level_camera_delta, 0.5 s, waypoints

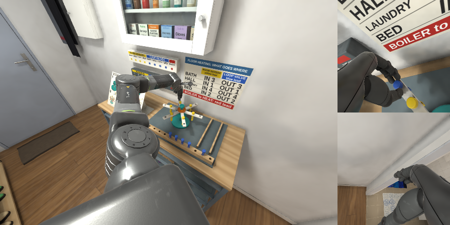R 573 28 -12, -1 100 0, 90 1 43, 96, tips 15 -12 123, 21 106 124, 4 106 125, -13 107 122, -28 104 102. L 85 488 749, 5 100 1, -28 2 -96, 17, tips 16 -30 125, 23 -61 126, 7 -62 125, -10 -43 56, -22 -41 51. Base. Head 65 40. Camera 637, 0 65 76, 100 0 0

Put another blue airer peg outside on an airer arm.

R500500500 L476446404502548503509t499504500i500494499m500494500r500504507l500502505 B500500500
